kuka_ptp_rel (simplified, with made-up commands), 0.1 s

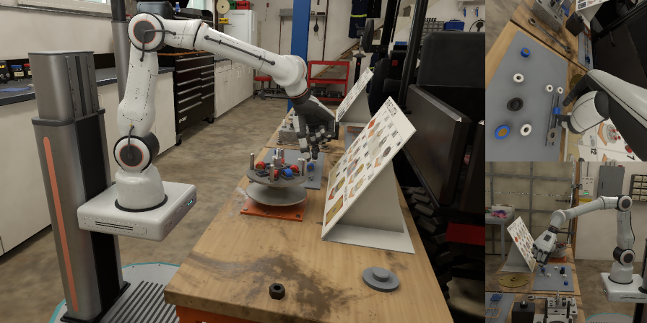R joints -13 4 105 9 52 -84, 591 176 57, 17 -23 -96, 41 90 -14, 13, tips 21 42 177, 21 91 178, 9 61 105, -14 57 94, -30 55 85. Torso joints 317. Base. Camera 647 -954 419, -23 91 -33, 97 25 1

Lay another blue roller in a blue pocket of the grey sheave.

PTP_REL {A1 1.65, A2 1.87, A3 -1.91, A4 2.15, A5 4.62, A6 -6.66}
